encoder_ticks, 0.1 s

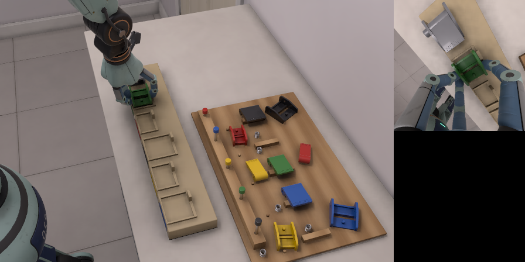R joints -35 17 131 6 15 90, 299 255 52, 9 19 -98, 49 -87 -12, 30, tips 0 -6 145, 46 29 148, -8 5 150. Torso joints 280. Base. Camera 273 -580 794, 16 67 -73, 97 -23 0
1648,2243,3543,2121,2218,3070,30,0,-6,145,46,29,148,-8,5,150,280,0,0,2048

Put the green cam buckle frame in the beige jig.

1648,2244,3540,2120,2219,3070,16,0,2,141,31,18,147,-6,4,149,280,0,0,2048
